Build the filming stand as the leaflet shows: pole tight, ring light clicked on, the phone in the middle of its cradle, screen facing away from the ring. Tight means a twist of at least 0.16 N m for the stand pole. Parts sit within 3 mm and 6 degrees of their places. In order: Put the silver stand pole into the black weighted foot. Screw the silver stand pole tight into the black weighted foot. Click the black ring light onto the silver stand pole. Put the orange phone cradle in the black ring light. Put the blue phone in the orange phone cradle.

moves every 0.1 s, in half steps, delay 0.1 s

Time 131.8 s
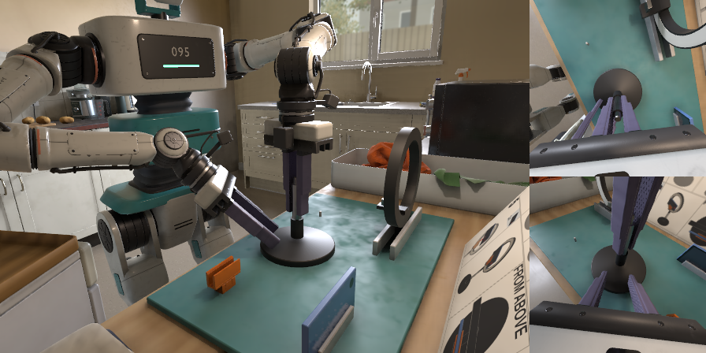C516 R504576397571570501501501400050e391515359 L514562397500600500558500418017e534475467

L501502498500586500500e502506501
L501502498500588500500
L503502499500588500500
L503502499500588500500e502506501
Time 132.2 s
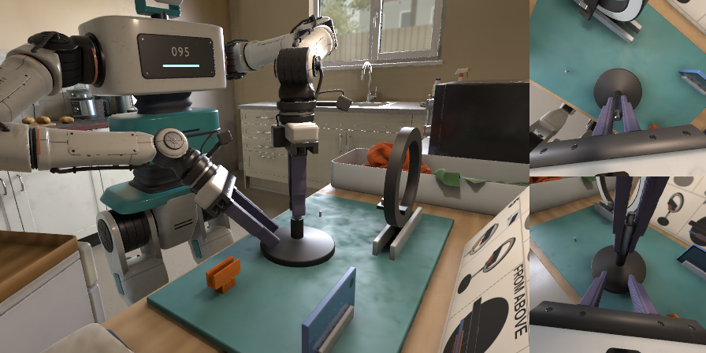C516 R504576397571570501501501400050e391515359 L514562397499600500496500400017e534477467

L503502499500588500500
L503502499500588500500
L503502499500588500500e502506501
L502502501500588500500
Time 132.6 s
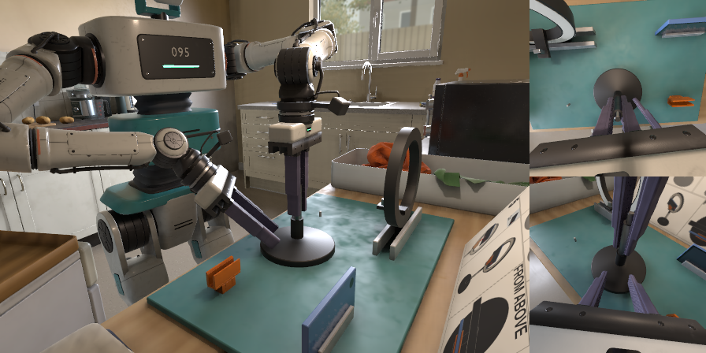C516 R504576397571570501501501400050e391515359 L514562397499600500435500424017e534479467

L502502501500588500500
L502502501500586500500e502504501
L502502501500568500500
L502502501500548500500
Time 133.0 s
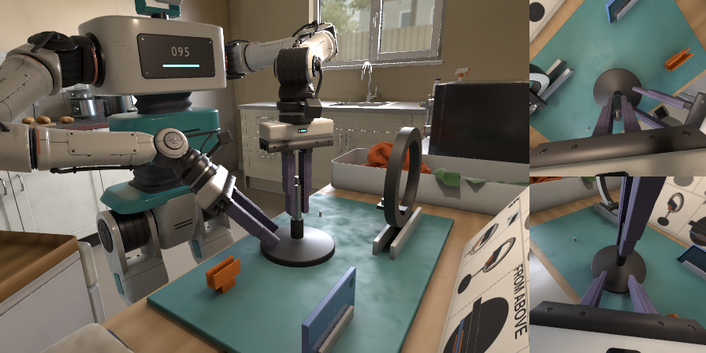C516 R504576397571570501501501400050e391515359 L514562397500600500403500474017e535480468

L502502501500526500500
hold
hold
L502502501500520500500
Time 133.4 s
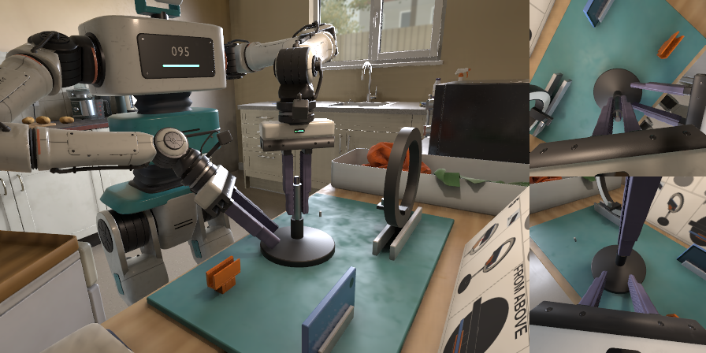C516 R504576397571570501501501400050e391515359 L514562397500600500401500486017e535480468

L502502501500546500500
L502502501500568500500e502502504
L502502501500584500500
L502502501500592500500
